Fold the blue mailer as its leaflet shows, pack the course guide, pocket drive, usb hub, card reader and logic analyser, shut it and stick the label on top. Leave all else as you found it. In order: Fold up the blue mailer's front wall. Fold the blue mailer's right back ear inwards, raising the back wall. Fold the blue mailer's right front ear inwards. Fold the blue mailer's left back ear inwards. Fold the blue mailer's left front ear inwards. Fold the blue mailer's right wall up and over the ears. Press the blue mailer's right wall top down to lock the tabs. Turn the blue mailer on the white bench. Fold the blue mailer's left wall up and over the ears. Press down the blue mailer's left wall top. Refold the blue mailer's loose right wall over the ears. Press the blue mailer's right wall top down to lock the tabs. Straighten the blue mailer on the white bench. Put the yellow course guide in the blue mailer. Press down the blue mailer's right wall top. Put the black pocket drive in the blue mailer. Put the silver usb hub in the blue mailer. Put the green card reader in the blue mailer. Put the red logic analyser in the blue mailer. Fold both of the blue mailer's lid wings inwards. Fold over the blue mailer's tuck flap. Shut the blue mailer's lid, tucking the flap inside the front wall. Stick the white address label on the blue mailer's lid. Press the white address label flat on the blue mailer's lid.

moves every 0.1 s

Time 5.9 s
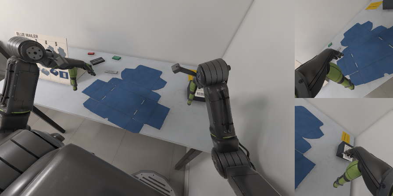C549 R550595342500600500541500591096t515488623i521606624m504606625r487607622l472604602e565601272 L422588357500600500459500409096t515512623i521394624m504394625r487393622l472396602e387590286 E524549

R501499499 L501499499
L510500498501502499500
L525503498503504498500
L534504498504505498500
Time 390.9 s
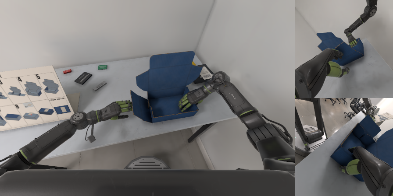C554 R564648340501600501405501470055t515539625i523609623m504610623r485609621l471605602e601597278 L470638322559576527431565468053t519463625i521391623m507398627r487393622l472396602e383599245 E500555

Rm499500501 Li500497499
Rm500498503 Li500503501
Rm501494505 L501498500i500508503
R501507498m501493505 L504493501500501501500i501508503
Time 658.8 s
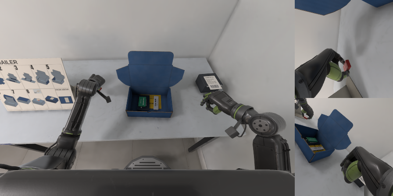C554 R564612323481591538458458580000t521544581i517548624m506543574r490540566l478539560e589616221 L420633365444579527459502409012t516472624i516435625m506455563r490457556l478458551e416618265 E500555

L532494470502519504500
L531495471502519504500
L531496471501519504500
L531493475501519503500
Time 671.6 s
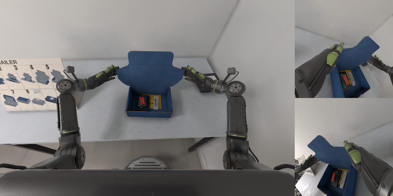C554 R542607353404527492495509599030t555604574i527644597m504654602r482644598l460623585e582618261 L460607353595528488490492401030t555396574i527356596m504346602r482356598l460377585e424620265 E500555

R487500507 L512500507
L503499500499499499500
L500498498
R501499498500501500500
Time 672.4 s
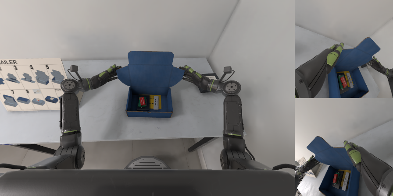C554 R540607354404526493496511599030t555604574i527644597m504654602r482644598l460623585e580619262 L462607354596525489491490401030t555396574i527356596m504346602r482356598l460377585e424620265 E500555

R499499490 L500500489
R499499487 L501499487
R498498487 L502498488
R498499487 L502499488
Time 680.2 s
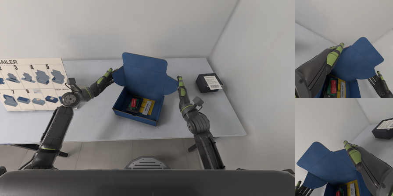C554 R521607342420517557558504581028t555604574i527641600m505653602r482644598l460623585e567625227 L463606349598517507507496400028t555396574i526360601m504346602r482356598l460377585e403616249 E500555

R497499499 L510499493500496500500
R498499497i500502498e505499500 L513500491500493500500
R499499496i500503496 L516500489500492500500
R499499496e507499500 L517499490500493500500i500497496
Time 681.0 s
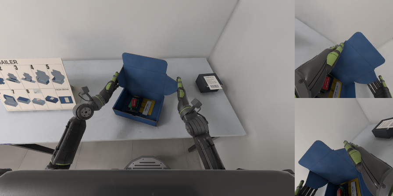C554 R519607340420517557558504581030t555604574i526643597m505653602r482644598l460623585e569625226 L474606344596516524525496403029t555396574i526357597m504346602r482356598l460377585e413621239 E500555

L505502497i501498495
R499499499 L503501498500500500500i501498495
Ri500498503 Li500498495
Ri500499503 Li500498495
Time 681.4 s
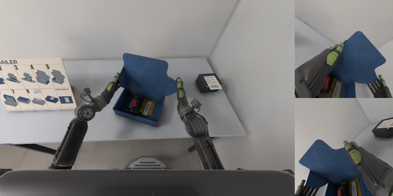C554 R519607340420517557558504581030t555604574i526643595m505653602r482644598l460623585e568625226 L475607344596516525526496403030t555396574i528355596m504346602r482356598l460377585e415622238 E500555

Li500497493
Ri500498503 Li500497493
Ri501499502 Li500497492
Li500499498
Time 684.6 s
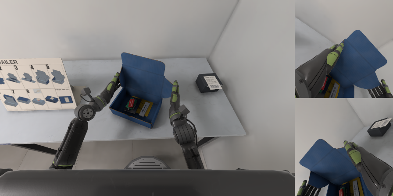C554 R513606336427516567568505573030t555604574i527645595m504653602r482644598l460623585e553625218 L474606344595516526527496404030t555396574i527356596m504346602r482356598l460377585e415622238 E500555

Lm500501501
Ri501496505 Li500506506m500504504
Lm500505505
Lm500500499
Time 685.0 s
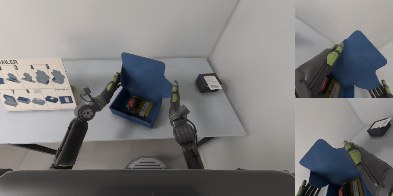C554 R513606336428516567568505573030t555604574i527644597m504653602r482644598l460623585e553625218 L474606344595517526527496404028t555396574i527357598m504348605r482356598l460377585e415622238 E500555

Li500506505m500499498
R497499500 L504500498500503500500i500505505m500499497
R494499498 L501500497500506500500m500499497
R491499495e499499499 L498499497500509500500i500506506m500500497
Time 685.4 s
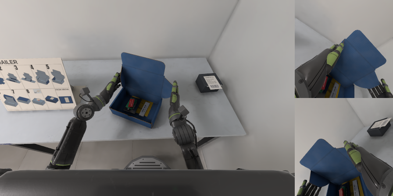C554 R512606335428516567568505573029t555604574i527643597m504653602r482644598l460623585e552624218 L473607344596517523524496403029t555396574i527357597m504347603r482356598l460377585e413621239 E500555

R489499494500500500500e498499498 L498499497500509500500i500506506m500500497e475488510
R488499494 L499499498500507500500m500502499
R488499495i501498502e496499498 Lm500498496
R489499495e499500500 Lm500499500
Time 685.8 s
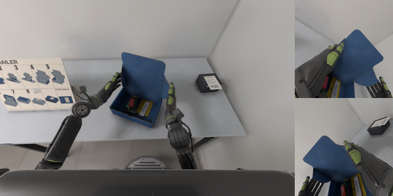C554 R508606333428516568569505572029t555604574i527642599m504653602r482644598l460623585e550624215 L472607343597516516517496402029t555396574i527357597m504346599r482356598l460377585e407618241 E500555

R493499497i500499501 Li500506507m500498500
hold
Ri500501500 Lm500501503
Li500506506
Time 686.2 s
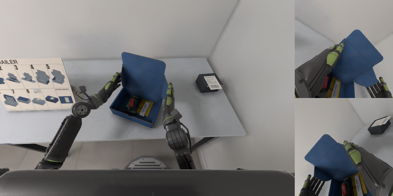C554 R506606332428516567569505572030t555604574i527643597m504653602r482644598l460623585e549624215 L472606343597516516517496402030t555396574i527357597m504345600r482356598l460377585e407618241 E500555

Lm500502502
Ri499498502
Ri499497503 Li501505505m500502501
Ri499498501 Lm500501500
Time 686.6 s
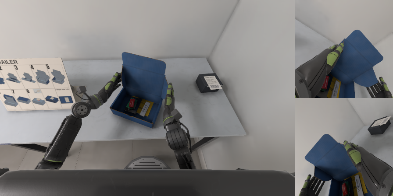C554 R506605332428516567569505572029t555604574i527642599m504653602r482644598l460623585e549624215 L472606343597516516517496402028t555396574i527358598m504347602r482356598l460377585e407618241 E500555

Ri500500499
R501500501i500502498 L504499498i500504504m500499500
R501499503500501500500i500500499e504501506 L507499497500499500500i500503504m500500501
R501499505i501500500 L510499495500497500500m500500501
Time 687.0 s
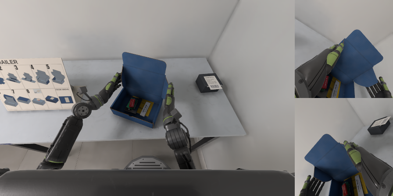C554 R507606333429516568570505572029t555604574i526643597m504653602r482644598l460623585e550624216 L473607343597516518519496402030t555396574i527356597m504346601r482356598l460377585e407619241 E500555

R501499505500501500500e504503509 L511499495500496500500
R501500505i500499501 L511499495500495500500i500504504m500501501
R500499505500501500500i500499501e503503509 L511499495500495500500i500504504m500500499
R500499506i500500501 L511499495500496500500
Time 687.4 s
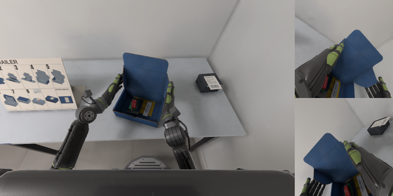C554 R507605335430516569571505570029t555604574i527643596m504653602r482644598l460623585e551625219 L476606342595516525526496404030t555396574i527356597m504346601r482356598l460377585e415622237 E500555

R500499507500501500500i500501500e504502511 L511499496500496500500m501501501
R501499507500502500500i500499502e504502511 L510499496500495501500i500505505m500501501
R500500507i500499502 L510499496500495500500
R500500506499501500500i500499501e503502511 L510499496500495500500e520504491
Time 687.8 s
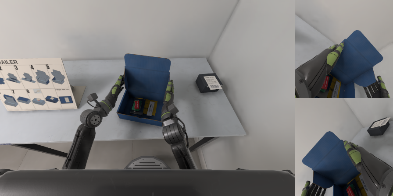C554 R507605338432516571573505569030t555604574i527644596m504653602r482644598l460623585e551626222 L480606340593516533534496406029t555396574i527358598m504347602r482356598l460377585e425625232 E500555

R500500507499501500500i500500499e504502512 L511500496500495500500i500503503
R500500507500501499500i500500499e504502512 L511500496500496500500e518502492
R499499508500501500500i500499501e503502511 L511499497500496500500i499502503e516502493
R499499508500502500500e502502512 L511499497500495500500i499503503e517501493
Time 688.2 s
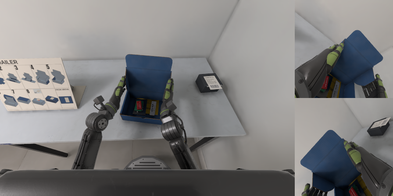C554 R506605341434517573574505567030t555604574i527645595m504653602r482644598l460623585e552626227 L484607339590516540541496409029t555396574i527356596m504347602r482356598l460377585e433626229 E500555

R499499508 L510499497500495500500
R499500506500501500500i500497503e503501510 L509499497500496500500i499504504e517500493
R499500503i500497504 L506499498m500501502
Rl500501499
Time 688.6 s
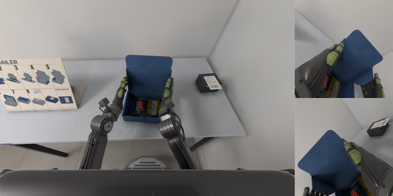C554 R506606343435517574576504565030t555604574i527645595m504653602r482644598l460623585e553627230 L486606339588516545547496412030t555396574i526356596m504346601r482356598l460377585e440626226 E500555

Ri500497504l500499500 Lm501501501
Ri500496505l500499500 Li500505505m501501501
Li501505505
hold
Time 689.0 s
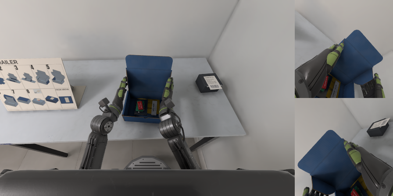C554 R507605343435517574576504565030t555604574i527645596m504653602r482644598l460622585e553627230 L486606339588516545547496412029t555396574i526357596m504346601r482356598l460377585e440626226 E500555

Ri500497504 Li501505506
hold
R498500500i500497503 L503500499m501501502
R497500499i500496504e505501504 L504501498e494500501
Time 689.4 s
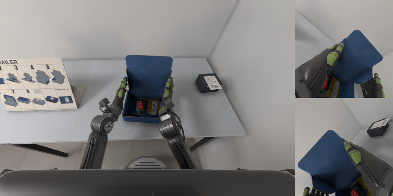C554 R506606343435517575576504565030t555604574i527644597m504653602r482644598l460622585e553627230 L486607339588516545547496412030t555396574i527356597m505346601r482356598l460377585e440626226 E500555

R496502496501499500500i500496504e509500501 L503502496501501500500m501501501e488499498
R497503492e511499496 L502504492503501500500
R497504488502498500500e513499493 L501507489505501499500m500501501
R498505485502498500500e517499492 L501508486506501499500i499505505
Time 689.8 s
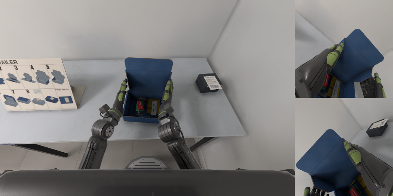C554 R506607339436515575576502565029t555604574i528643598m504653602r482644598l460622585e556626229 L486609335588513547547500412030t555396574i528357597m505346601r482356598l460377585e436625222 E500555

R497506484502498500500i499498501e519498494 L501508485506501499500m499502502
R497506485502499500500i498498501e518497495 L502508486505501499500m499501501
R497505490i498498500 L502506491503501499500m499501501
Ri499500499
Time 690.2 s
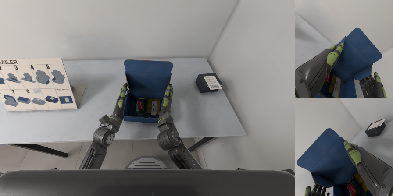C554 R505609334435513575576500565029t555604574i526643598m504653602r482644598l460622585e562626227 L486611331588509547547505412028t555396574i527358599m504347603r482356598l460377585e432623216 E500555

R499501500500499500500i500500498 Lm500500499
Ri500499499
L500500500500501500500i499502503m500499499
Ri500498501
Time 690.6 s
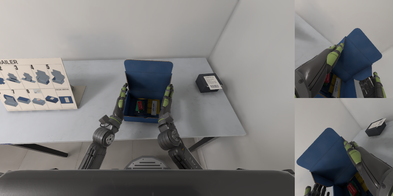C554 R505609335435514575575500566030t555604574i527644594m504653602r482644598l460622585e563626226 L486611331588509547546505412029t555396574i527358599m504346601r482356598l460377585e431623216 E500555

Ri500498502 L501499500i499501502
Lt503502500i500499499
Ri500498503 Lt503507503i500498498
Ri500497504 Lt502507503i501495494
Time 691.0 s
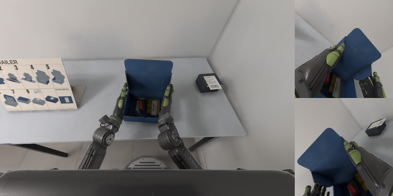C554 R505609335435514575575500566030t555604574i527644594m504653602r482644598l460622585e563626226 L486611331588509547546505412034t557400577i527356596m504346601r482356598l460377585e431623216 E500555

Lt502508501i501496494
Ri500497504 Lt502508498i501496493m500501501
Ri499497504 Lt502508497i501496493m500503503
Ri499497505 Lt496505496m500504505
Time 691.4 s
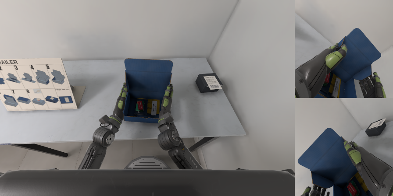C554 R505609334435514575575500566030t555604574i527644595m504653602r482644598l460622585e563626226 L486611331588509547546505412045t558410575i528353592m504345600r482356598l460377585e431623216 E500555

Lt495503498i500500499m500505506
Ri499496505 Li500502503m500507507
Li499502503m500507508
L501500500i500502502m500507507
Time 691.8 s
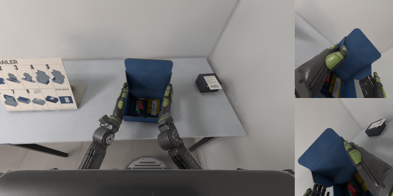C554 R505609334435514575576500566029t555604574i527643597m504653602r482644598l460622585e563626226 L486611331588509547546505412045t553411573i527355595m504348603r482356598l460377585e431623216 E500555

Lt500501501i500502502m500505505
Lt501500501i500502502m500503503
Rt503498500i500501500 Lm500501501
Rt502492503 Lt499500500m500499499
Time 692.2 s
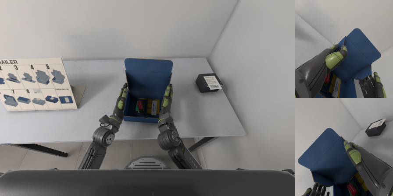C554 R505609334435514575576500566031t557603574i527645595m504653602r482644598l460622585e563626226 L486611331588509547546505412044t554412574i527357597m504348603r482356598l460377585e431623216 E500555

Rt502492503 Lm500498497
R500499500t502492501i499499500 Lm500498497
Rt502492498i499503496 Li499501502m500498497
Rt499493497i499505493 Li499502503m500499500
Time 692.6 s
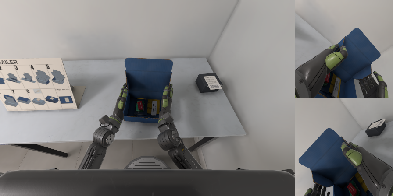C554 R505609334435514575575500566043t558592576i527646594m504653602r482644598l460622585e563626226 L486611331588509547546505411046t553412574i527356596m504345600r482356598l460377585e431623216 E500555

Rt496495496 Lt501500501i498504505m500501502
Rt496497498i501504493 Lt501500500i498505506
Ri502502497r501500500 Lt500500499i499502502
Rt499499501i502501499 Li500497496
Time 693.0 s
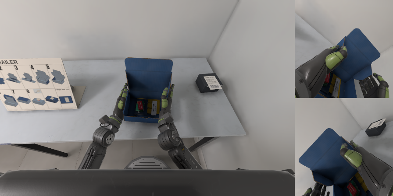C554 R505609334435514575575500566049t553588573i528651587m504654601r482645597l460622585e563626226 L486611331588509547546505412044t553412574i527358599m504347602r482356598l460377585e431623216 E500555

Ri502499502m500499502r501500500 Li500495494
Ri500495507m500498504 Li500495494
Rt500500501i499494508r501500501 Lt500500501i501496493
Rt501500501i497496506m500497503r500500501 Lt501500501i501498497m500502502
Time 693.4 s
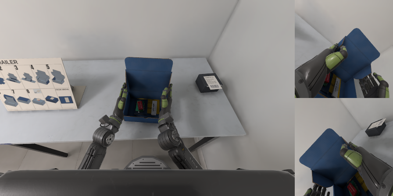C554 R505609334435514575575500566045t553588574i528644596m504651605r483646597l460622585e563626226 L486611331588509547546505411048t553412574i527353592m505345600r482356598l460377585e431623217 E500555

Ri497502497m500504495 Li500503504m499504504
Rt499500499i497505493m500506493r499500500 Lt499500500i500505506m499505505
Ri500504494r499501498 Lt519508504i500504506m499506506
Ri502504493m500504494 Lt532519507i500503504m499506506
